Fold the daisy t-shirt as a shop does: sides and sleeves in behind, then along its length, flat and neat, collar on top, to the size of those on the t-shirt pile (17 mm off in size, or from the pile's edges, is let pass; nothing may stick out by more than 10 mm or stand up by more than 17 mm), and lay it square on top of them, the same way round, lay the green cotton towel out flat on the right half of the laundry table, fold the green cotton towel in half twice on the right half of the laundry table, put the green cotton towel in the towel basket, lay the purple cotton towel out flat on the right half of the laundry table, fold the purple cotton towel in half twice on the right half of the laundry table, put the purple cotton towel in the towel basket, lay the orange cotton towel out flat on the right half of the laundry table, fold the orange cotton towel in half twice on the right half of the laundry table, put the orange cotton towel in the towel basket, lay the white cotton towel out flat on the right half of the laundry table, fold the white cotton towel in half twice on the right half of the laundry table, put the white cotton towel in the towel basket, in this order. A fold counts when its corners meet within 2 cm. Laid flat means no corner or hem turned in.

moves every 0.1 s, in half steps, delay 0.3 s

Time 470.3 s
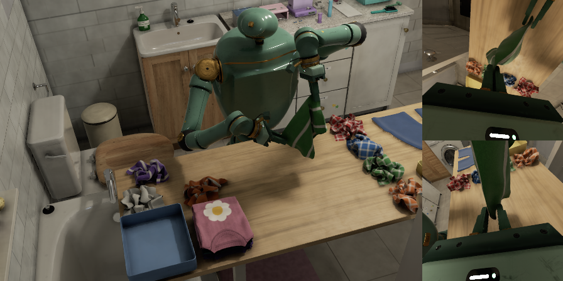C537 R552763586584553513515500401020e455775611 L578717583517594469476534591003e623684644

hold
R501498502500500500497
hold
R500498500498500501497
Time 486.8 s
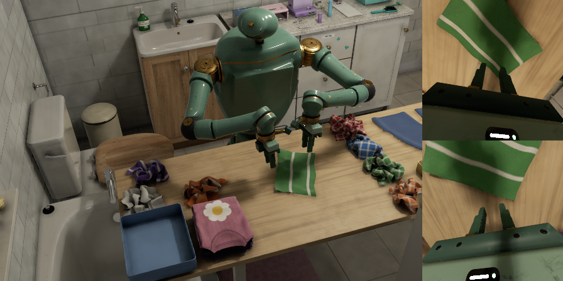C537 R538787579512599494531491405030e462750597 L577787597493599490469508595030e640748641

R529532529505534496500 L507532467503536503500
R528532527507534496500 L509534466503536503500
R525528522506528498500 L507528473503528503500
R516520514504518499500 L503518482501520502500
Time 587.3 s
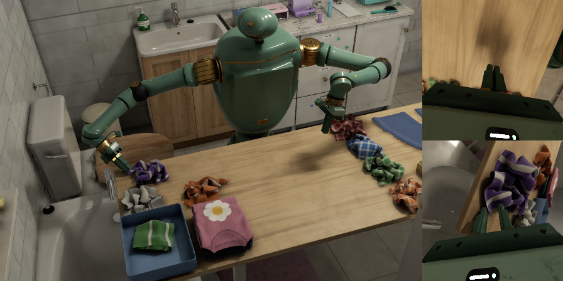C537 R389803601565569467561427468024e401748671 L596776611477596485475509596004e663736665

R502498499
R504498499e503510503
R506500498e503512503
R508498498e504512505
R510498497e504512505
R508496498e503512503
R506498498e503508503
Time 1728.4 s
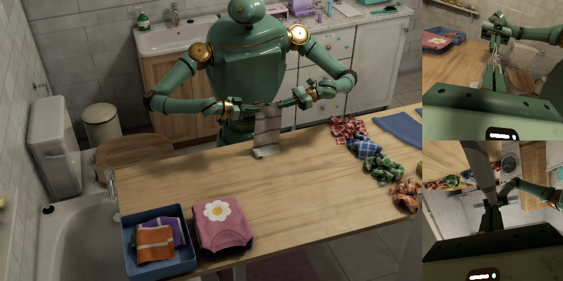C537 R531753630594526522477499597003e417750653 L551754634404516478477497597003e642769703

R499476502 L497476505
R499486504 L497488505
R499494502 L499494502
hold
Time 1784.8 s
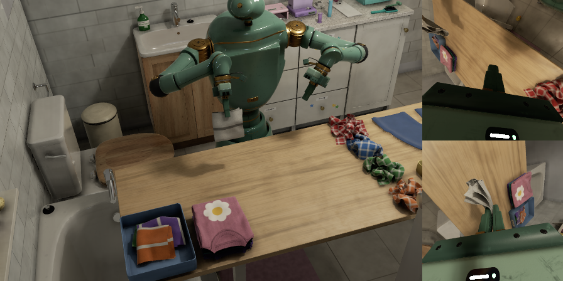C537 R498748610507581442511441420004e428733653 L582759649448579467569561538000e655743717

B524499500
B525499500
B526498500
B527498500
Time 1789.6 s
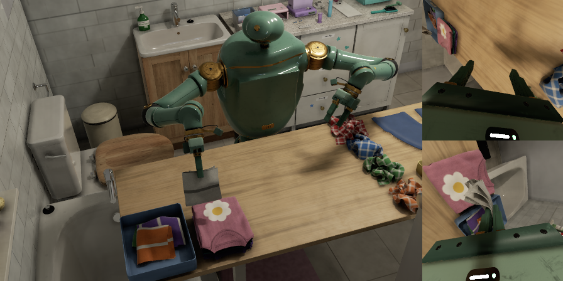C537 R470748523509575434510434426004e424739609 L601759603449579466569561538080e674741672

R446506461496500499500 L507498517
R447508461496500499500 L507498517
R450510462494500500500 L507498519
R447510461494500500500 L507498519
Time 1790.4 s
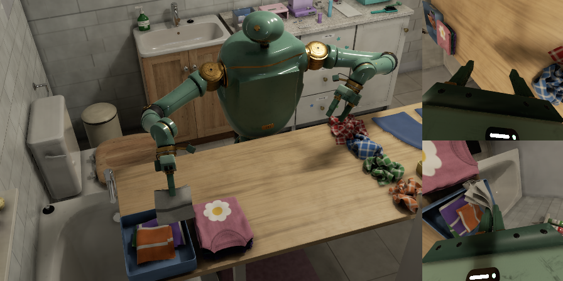C537 R446752506510570429509428431004e423741610 L604758610449579466569561538080e676738681

R465518481496500499500 L506498515
R470522481496502499500 L506500515
R472524483494502500500 L507500517
R473526485494500500500 L504500515
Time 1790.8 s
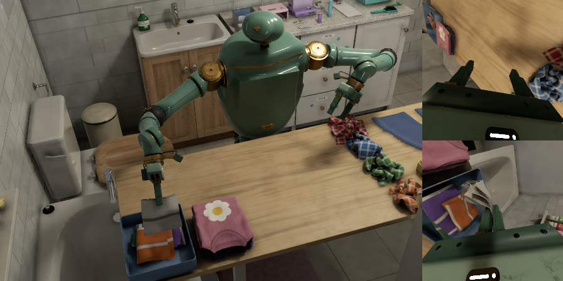C537 R436755500510566426509425434004e424742609 L606758613449579466569561538080e676736686

R476526488494500500500 L504498513
R486522494 L505498509
R495516497496500499500 L504500507
R500508500
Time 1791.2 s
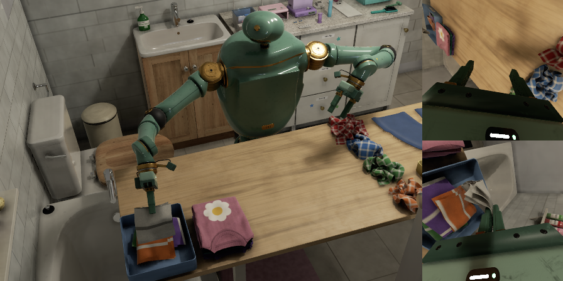C537 R430761497510564423508423437004e425744609 L607758616449579467569561538080e677735691

hold
L501498502
hold
hold
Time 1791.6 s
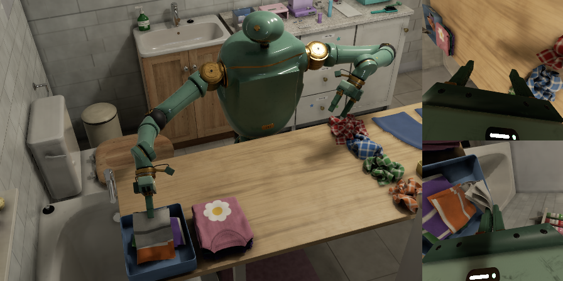C537 R429764496510562422508421439004e424746610 L608758617448579467569561538080e677734693

hold
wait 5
R499504496
R501510489
R502518485
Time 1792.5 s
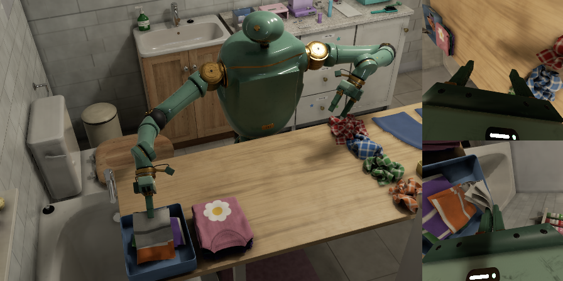C537 R429764496510562422508421439004e424746610 L608758617449579467569561538080e677733693

R500522485
R497526488
R496528495500502500500
R495526497
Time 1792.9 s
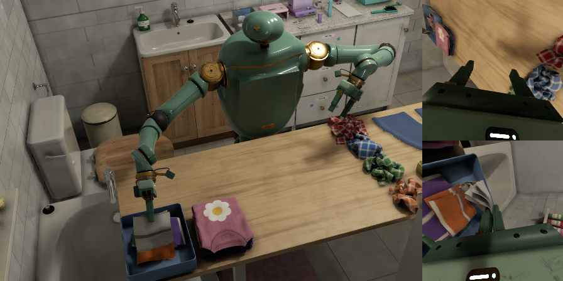C537 R429767493510562422508421439004e426747608 L608758617449579467569561538080e677733693

R494524502
R497524503
R496522507502500501500
R497516513
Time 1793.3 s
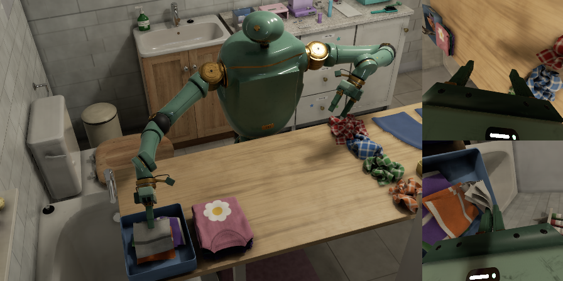C537 R428773492510562422507421439004e428749607 L608758617449579467569561538080e677733693

R497510519504500499500
R498508521504500499500
R496508524504500501500
R496510524504500501500
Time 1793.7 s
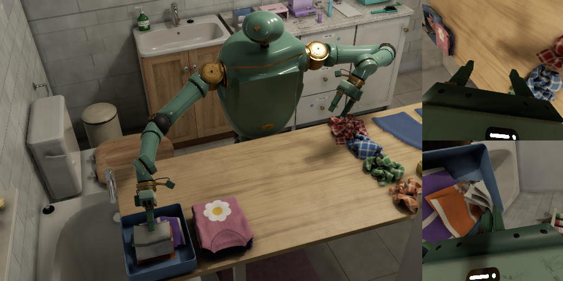C537 R428778494509563423508422437004e428751608 L608758617449579467569561538080e677733693

R496512522504498501500
R495512520506498500500
R495512518506500500500
R498510515504500501500
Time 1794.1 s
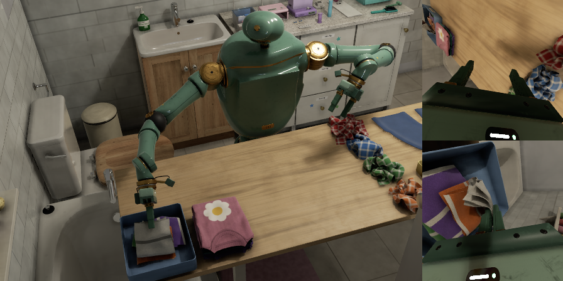C537 R427780499509566425508424435004e424750612 L608758617448579467569561538080e677733693

R499508513
R500504506502500499500
hold
hold
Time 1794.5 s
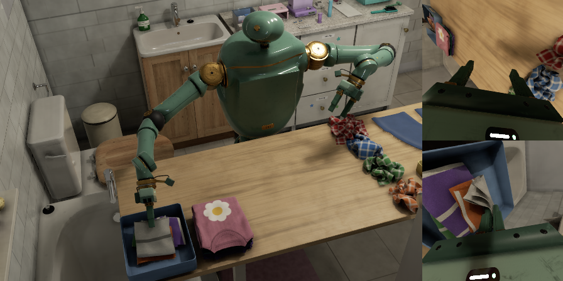C537 R427782502509568427509427432004e422750614 L608758617449579467569561538080e677733693

hold
hold
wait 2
R499500504
R498504507502502499500
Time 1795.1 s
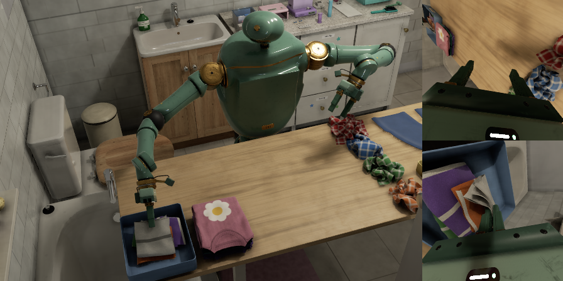C537 R427783502509569428509427432004e422750614 L608758617449579467569561538080e677733693

R498508509502502501500
R501510510504502501500
R501512510504502501500
R501512510504502501500
R503512512504502501500
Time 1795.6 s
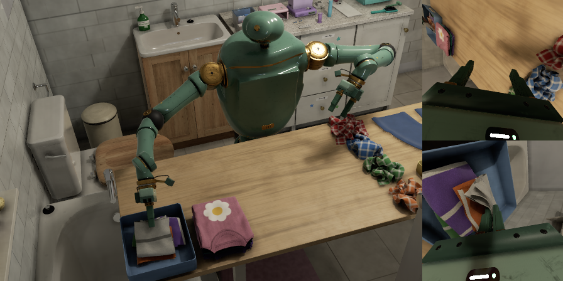C537 R426784503508569429508428431004e421750615 L608758617449579467569561538080e677733693

R503512512504504501500
R504512513504504501500
R506510513506502500500
R505506509
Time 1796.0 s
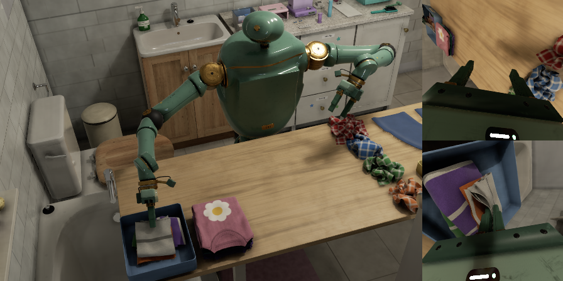C537 R427787506507572431508430429004e420750616 L608758617449579467569561538080e677733693

R504504505502502499500
R503502503
hold
hold
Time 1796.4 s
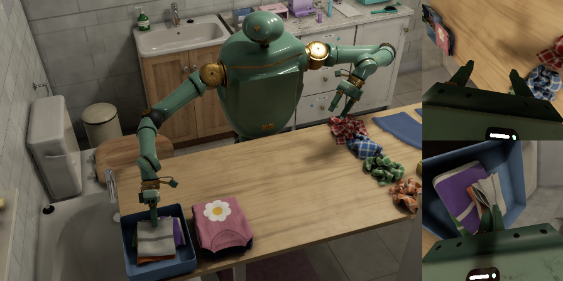C537 R428789508505574433506433426004e420750617 L608758617449579467569561538080e677733693

hold
hold
R500500500500500500516
hold
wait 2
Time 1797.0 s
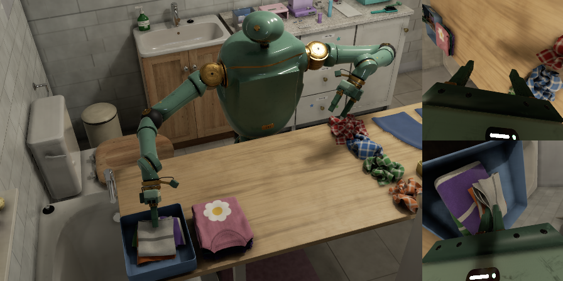C537 R428789508505574433506433426004e420750617 L608758617449579467569561538080e677733693

hold
hold
R499498504
R500498508
R501500510
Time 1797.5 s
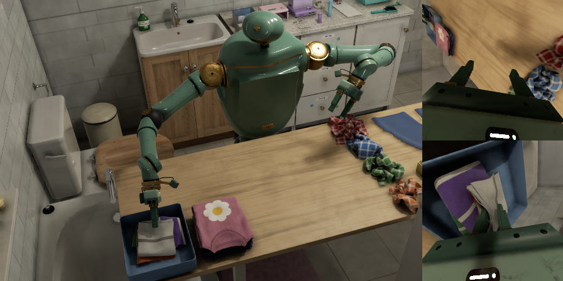C537 R428790508505574433506433426020e420750617 L608758617449579467569561538080e677733693

R500500515
R499500517
R497498519
R497498519
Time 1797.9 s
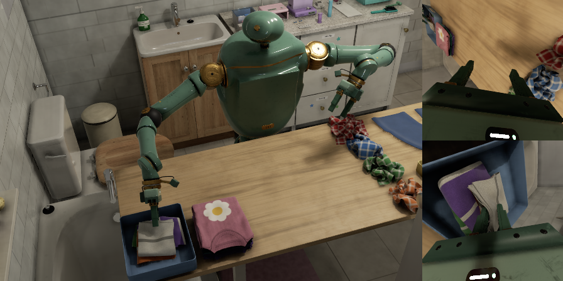C537 R428790510505574433506433426020e419749618 L608758617449579467569561538080e677733693

R498496521
R498494521
R498490521
R496484524
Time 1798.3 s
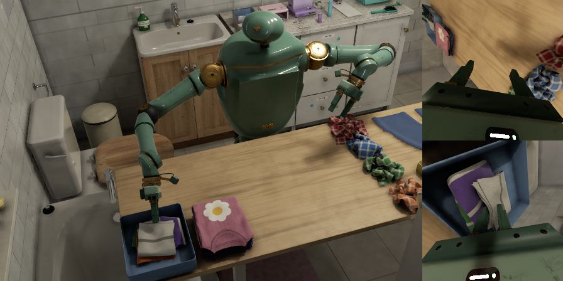C537 R428790514505574433506433426020e416747622 L608758617449579467569561538080e677733693

R497480528
R497472528
R499468525
R499468519
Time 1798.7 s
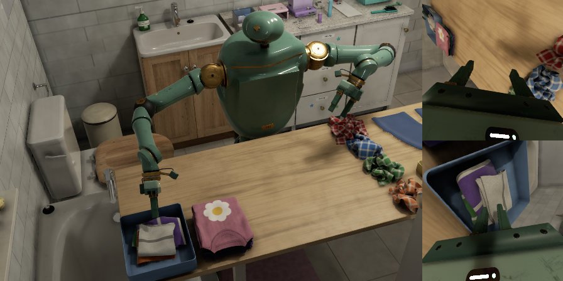C537 R427787518505574433506433426020e413743626 L608758617449579467569561538080e677733693

R499474513
R500482506
hold
hold
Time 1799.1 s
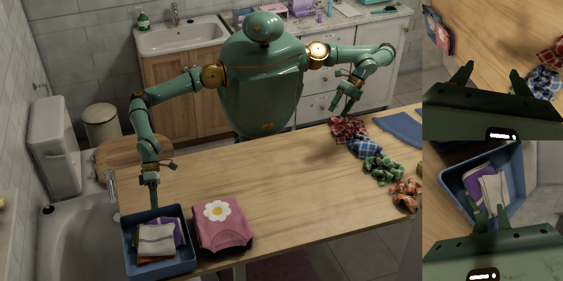C537 R427781523505574433506433426020e410735630 L608758617449579467569561538080e677733693

R501500502
hold
hold
hold
R504486505502500499540
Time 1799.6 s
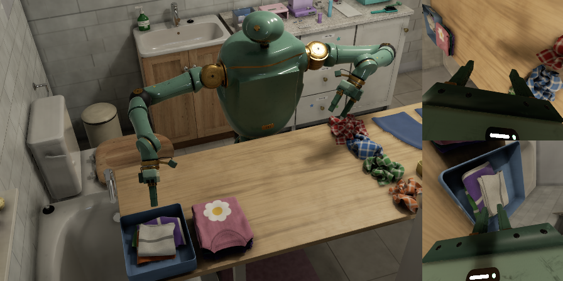C537 R427779524505574433506433426020e409734631 L608758617449579467569561538080e677733693

R510472514504498501540
R517460522506496500540
R520456528508496500519
R526456532508496500500
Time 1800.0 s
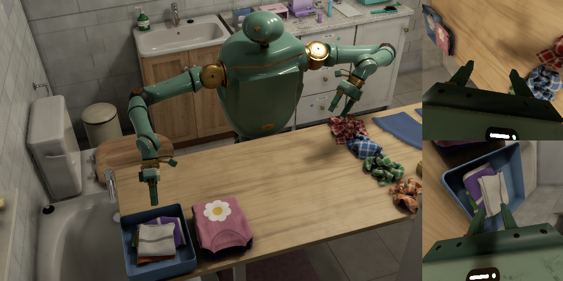C537 R428778524505575434506434425050e409733631 L608758617449579467569561538080e677733693

R531458535509496502500
R536460538509496502500
R537462537508496500500
R537464535511494501500
